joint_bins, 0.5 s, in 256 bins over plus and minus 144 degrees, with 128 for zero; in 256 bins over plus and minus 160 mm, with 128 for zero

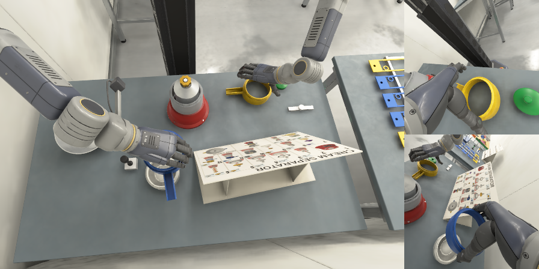R joints 61 73 -101 87 100 -51 -48, 485 -199 238, 0 0 -100, 41 91 0, 96, tips 15 -19 120, 22 108 123, 4 107 125, -12 103 122, -28 98 105. L joints 56 56 -120 74 94 -76 -128, 297 220 57, 0 0 -100, 87 50 0, 96, tips 15 36 106, 21 -130 107, 4 -130 108, -12 -131 104, -30 -123 86. Torso joints 744. Base. Camera 655 -171 791, -30 13 -94, 34 94 2

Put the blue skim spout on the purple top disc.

127 130 130 132 133 119 116 255 128 128 128 128 128 128 128 128 128 128 128 128 128 128 128 128 128 128 128 128 128 128 255 128 128 128 128 128 128 128 128 128 128 128 128 128 128 128 128 128 128 128
